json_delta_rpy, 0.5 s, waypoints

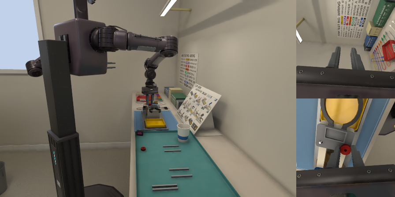R 444 -158 1009, 0 0 -100, -92 39 0, 25. L 446 263 1258, 94 -35 1, 1 0 -100, 24. Base. Camera -413 -919 1349, 72 65 -26, 67 -74 2

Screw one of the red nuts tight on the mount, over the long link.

{"right": {"position": {"x": 1.9, "y": -1.2, "z": -0.4}, "rotation": {"roll": 0.0, "pitch": 0.0, "yaw": 0.1}, "grip": 0.17}, "left": {"position": {"x": 0.0, "y": 0.1, "z": 0.0}}, "base": {"forward": 0.0, "left": 0.1, "turn_left": 0.0}}
